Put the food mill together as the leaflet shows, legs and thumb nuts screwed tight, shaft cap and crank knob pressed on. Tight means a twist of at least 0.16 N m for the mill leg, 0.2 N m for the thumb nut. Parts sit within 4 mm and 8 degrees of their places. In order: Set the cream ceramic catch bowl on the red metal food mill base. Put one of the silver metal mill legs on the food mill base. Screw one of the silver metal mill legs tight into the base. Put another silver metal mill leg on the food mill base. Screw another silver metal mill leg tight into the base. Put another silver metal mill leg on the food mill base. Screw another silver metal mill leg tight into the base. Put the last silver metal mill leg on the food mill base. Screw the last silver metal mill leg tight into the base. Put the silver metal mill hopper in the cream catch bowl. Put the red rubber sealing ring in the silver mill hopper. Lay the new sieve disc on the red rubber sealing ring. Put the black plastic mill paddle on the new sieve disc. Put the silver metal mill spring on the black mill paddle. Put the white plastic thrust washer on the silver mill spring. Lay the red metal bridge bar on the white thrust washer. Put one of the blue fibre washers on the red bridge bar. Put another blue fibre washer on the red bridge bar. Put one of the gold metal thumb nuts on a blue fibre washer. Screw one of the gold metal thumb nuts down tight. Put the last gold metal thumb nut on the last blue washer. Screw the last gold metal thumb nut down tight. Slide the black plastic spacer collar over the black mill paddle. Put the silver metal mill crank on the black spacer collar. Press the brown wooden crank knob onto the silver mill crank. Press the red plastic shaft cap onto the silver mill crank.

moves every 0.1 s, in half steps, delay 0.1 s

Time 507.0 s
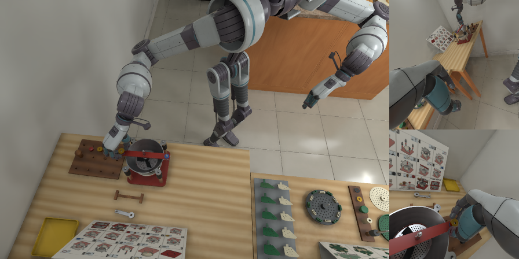C560 R428735355499600502439501421021t521537653i533580654m508578653e444709486 L649723415498600500579501562023t521472653i522412654m509446593e738679521

R498498499497400497500t500500499i500499500
R496500499497404497500i500499500
R496500500497408497500t500500499e475452499
R496500500499408497500
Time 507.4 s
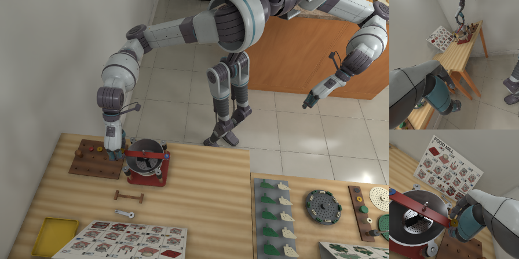C560 R428735355499600501502501400021t521536652i533579654m508578653e439696491 L649723415498600500579501562023t521472653i522412654m509446593e738679521

R498500499499408497500
R499498497499420497500t500500501i500500501m501500501e479490449
R499498497501452496500t501502501i500502501m501502501e493512458
R501498498501494498500e511534483
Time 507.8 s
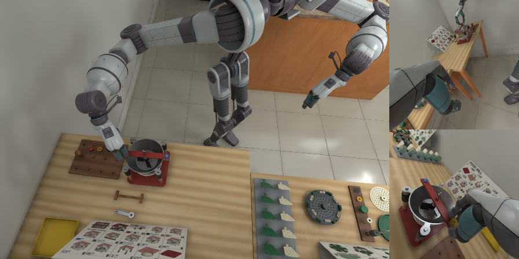C560 R427734355499600500551500414022t521536653i534580655m509579654e435694483 L649723415498600500579501562023t521472653i522412654m509446593e738679521

R501500503501542498500t501500500i500499500m500500501e526542516
R503502503500576500500t501505499i500496499m500497499
R504500501500592500500t501510497i499494498m499494498e528526543
R504500500500596500500t501513496i499493498m499494497e531536531
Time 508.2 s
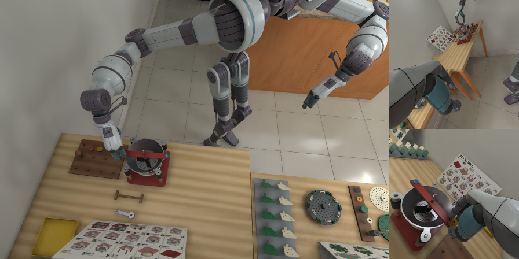C560 R428735356500600501512501401018t521539653i534578654m509578654e440700489 L649723415498600500579501562023t521472653i522412654m509446593e738679521

R503500499499596502500t501511497
R503498497499598502500m500495499
R503498497499600502500e527560463
R502498494499600502500t502511497i499494499
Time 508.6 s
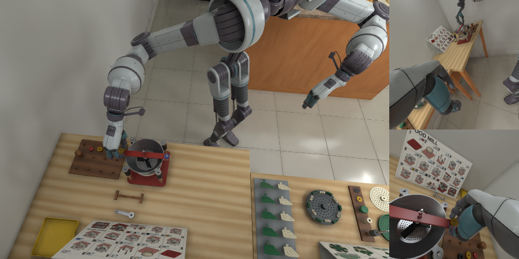C560 R428735356501600501447501415016t520540652i533577654m509576654e446710488 L649723415498600500579501562023t521472653i522412654m509446593e738679521

R502500494499598502500
R502500494501594503500e497526419
R502498494501570503500
R500498496503536503500
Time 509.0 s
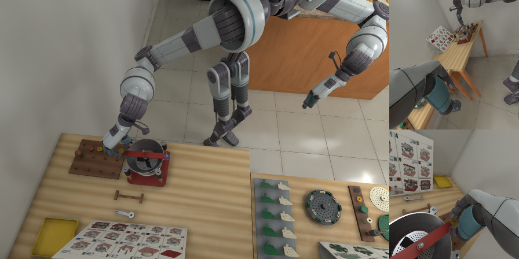C560 R429735355501600499408501461016t519539652i533576654m509576654e448718475 L649723415498600500579501562023t521472653i522412654m509446593e738679521

Rt505512497
hold
hold
R500500500500500500500
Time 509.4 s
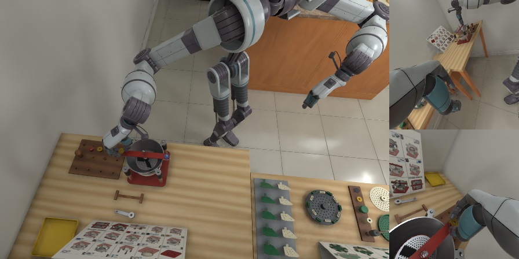C560 R429735355500600500406500465016t520539652i533576654m509575654e448719473 L649723415498600500579501562023t521472653i522412654m509446593e738679521

hold
hold
hold
R500500500
hold
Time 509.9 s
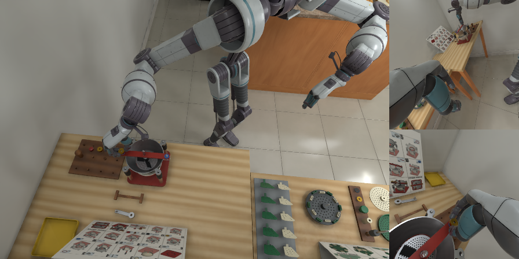C560 R429735355500600500406500465016t521539652i533576654m509575654e448719473 L649723415498600500579501562023t521472653i522412654m509446593e738679521

hold
hold
R499500497500502500500t503511497
R500500496500496500500t501505499i500498499m500498499
R500500496502454501500t500499500i500501500m500501500
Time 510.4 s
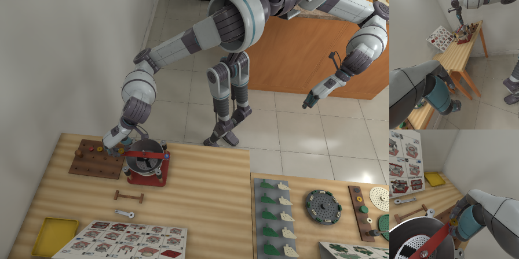C560 R429735355500600500406500465016t520539652i534576654m509575654e448719473 L649723415498600500579501562023t521472653i522412654m509446593e738679521

R499502497502408501500e486452585 Le500500500
R499500502500386500500i500502500m500501500
R499500504497388497500t501500500i500502500m500501500
R497498501497396497500t500499500i500503500m500502500
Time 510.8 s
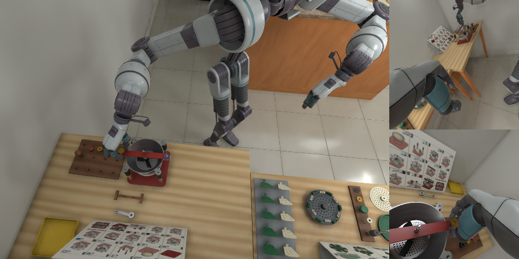C560 R428735355499600502449502414020t521537653i534578654m508577654e444707488 L649723415498600500579501562023t521472653i522412654m509446593e738679521

R497498501497402497500t500498500m500503500
R498500499497406497500
R496500499497408497500i500501500e474462484
R496498499499410497500i500501500m500501500
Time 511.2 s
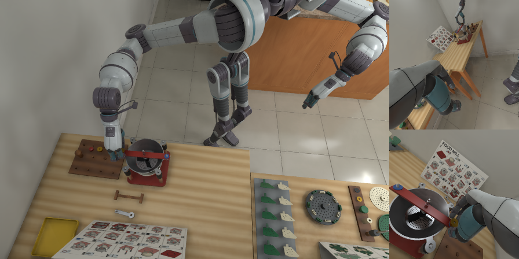C560 R428735355499600501513501401024t521535653i534580654m508580654e438695490 L650723415498600500579501562023t521472653i522412654m509446593e738679521

R498498499499414497500t500501500i500499500m501499500
R498500499501440498500t500504500i500496500m501496500e487500456
R501500498501472498500e500518468
Ri500496500m500496500
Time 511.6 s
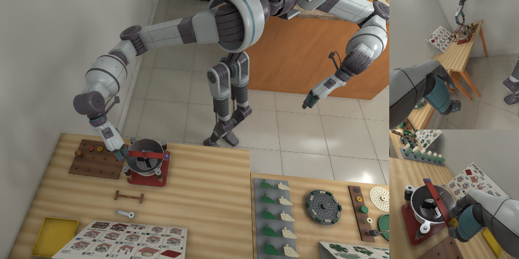C560 R427735355499600500553500415020t521537653i534579655m509577654e436695482 L649724415498600500579501562023t521472653i522412654m509446593e738679521

R502498501501498498500t501503499i500498499m500499499
R499500502t502514496i499494498m499495498
Rt503520494i499492497m499492497
hold
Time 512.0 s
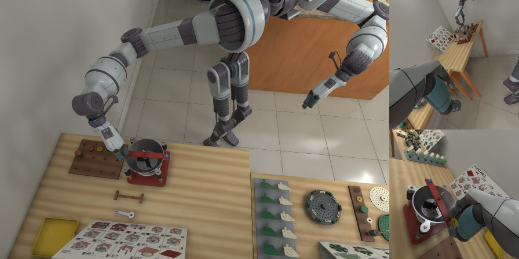C560 R427735355500600500553500415017t521539652i534578654m509576654e436696482 L649723415498600500579501562023t521472653i522412654m509446593e738679521

Rt502518495i498490497
Rm500493497
R503496499
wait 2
R502498501t503521493i499489497m499491496
Rt503524492i498488496m499490496
Rt504527490i498486495m499489495
hold
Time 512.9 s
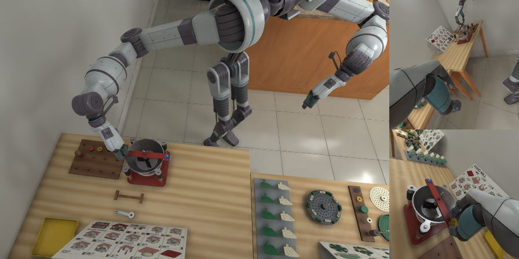C560 R428735355500600500553500415015t520540652i533577654m508575653e436696482 L649723415498600500579501562023t521472653i522412654m509446593e738679521

R503498499500504500500i498485495m500489495
R503498499500510500500
R504496500500520500500
R504498501500530500500
R504498501500546500500
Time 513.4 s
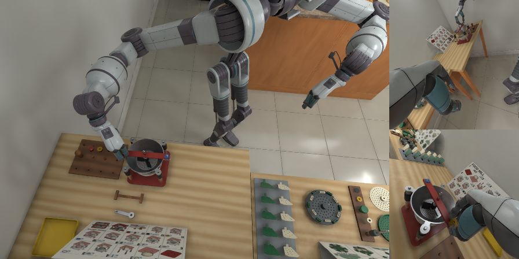C560 R428735355500600501545500411015t520540652i534576654m509575653e437696484 L649723415498600500579501562023t521472653i522412654m509446593e738679521

R504498501500562500500
R504498501499570502500
R504498500499572502500e522526526
R504498500497572501500
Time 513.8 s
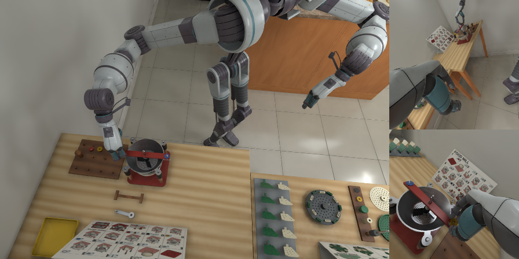C560 R428735356500600501505501400015t520540652i534577654m509575653e440699491 L649723415498600500579501562023t521472653i522412654m509446593e738679521

R504498500497572501500
R505498498499572502500
R503498497499572502500
R503498497499572502500
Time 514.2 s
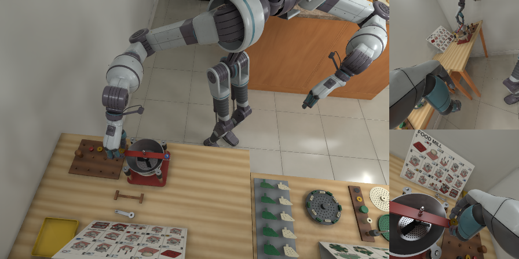C560 R428735356500600501457501410015t520540652i534577654m509575653e445707490 L649723415498600500579501562023t521472653i522412654m509446593e738679521

R503498497499572502500
R504498495502572501500
R504498495502570501500
R502496494501548503500
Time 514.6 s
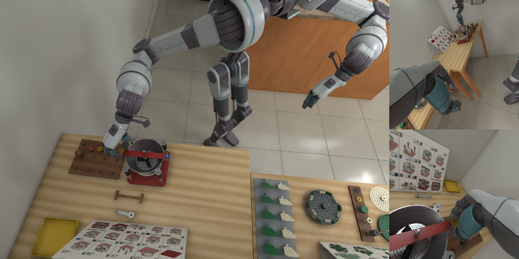C560 R429735356501600500419501441015t520540652i534576654m509575653e447715480 L649723415498600500579501562023t521472653i522412654m509446593e738679521

R502496494501522503500
Rt507528490
hold
R501498496
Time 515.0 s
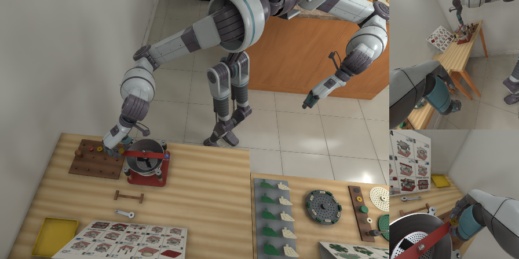C560 R429735355500600500411500454015t519540652i534576654m509575653e447717477 L649723415498600500579501562023t521472653i522412654m509446593e738679521

R501500498
hold
hold
hold
R501498496500502500500t504518494i498491497m500493497
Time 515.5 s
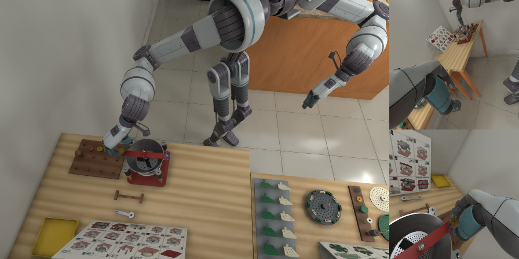C560 R429735356500600501411500454015t520540652i534576654m509575653e447717477 L649723415498600500579501562023t521472653i522412654m509446593e738679521

R502498494500498500500t501504499i500498499m500498499
R502498494500458500500t500499500i500501500m500501500
R501498496500414500500
R499498502500392500500t501500500i500501500
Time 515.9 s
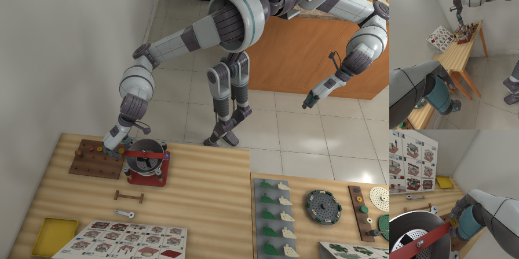C560 R429735355499600502427501432019t520537653i534577654m509577654e446713483 L649723415498600500579501562023t521472653i522412654m509446593e738679521

R497498503499392497500i500502500m500500499
R497498501497398497500t500498499i500504500m500503499
R498500499497404497500i500502500
R498500499497408497500t500497500
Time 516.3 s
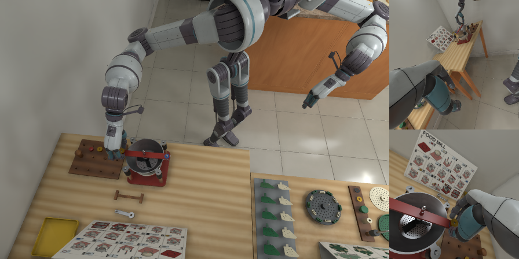C560 R429735355499600501489501401023t520536652i534580654m509579653e441699491 L649723415498600500579501562023t521472653i522412654m509446593e738679521

R496498499499408497500
R496498499499408497500e476482452
R496500499499426497500t501502501i500499501m500499502e487508446
R498502499501458498500t501504501i500497501m500498502
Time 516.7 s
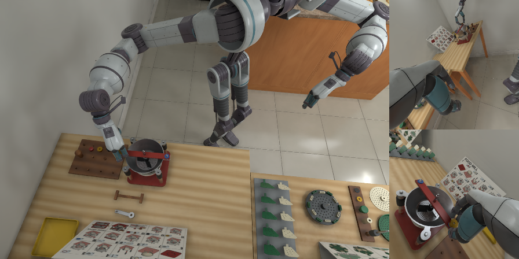C560 R428734355499600500547500412025t520534653i534580654m509580654e436695484 L649723415498600500579501562023t521472653i522412654m509446593e738679521

R500500500501484498500t501504500i500496500m500497501
Rt501500500i500495500m500495500
Rt501507498i499497499m500497498
Rt502517496i499494498m500494497
